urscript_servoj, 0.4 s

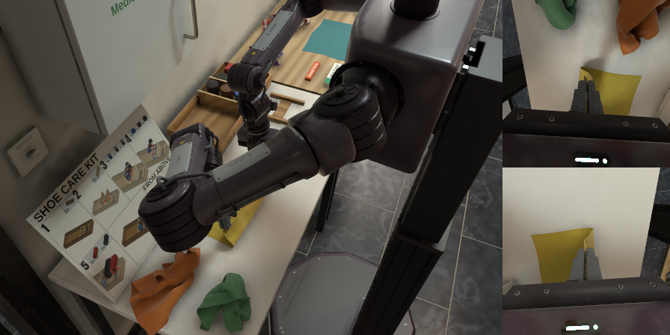R joints 75 15 -109 95 -70 -8 76, 343 -24 852, -15 -1 -99, -99 -7 15, 2. L joints 66 52 -99 110 -72 -15 60, 331 211 852, -15 -1 -99, 99 8 -15, 2. Torso joints 820. Base. Camera -33 747 1781, 32 -59 -74, -88 -48 0
servoj([1.3126, 0.2630, -1.9059, 1.6638, -1.2301, -0.1460, 1.3297]) # right
rq_move(249) # right
servoj([1.1531, 0.9153, -1.7309, 1.9133, -1.2597, -0.2703, 1.0435]) # left
rq_move(249) # left
set_torso([0.820])
set_base([0.000, 0.000, 0.0000])

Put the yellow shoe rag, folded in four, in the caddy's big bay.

servoj([1.3024, 0.1886, -1.9109, 1.4032, -1.2464, 0.0290, 1.1604]) # right
rq_move(247) # right
servoj([1.1730, 0.7902, -1.7316, 1.6588, -1.3025, -0.1149, 0.9352]) # left
rq_move(247) # left
set_torso([0.821])
set_base([0.000, 0.000, 0.0002])
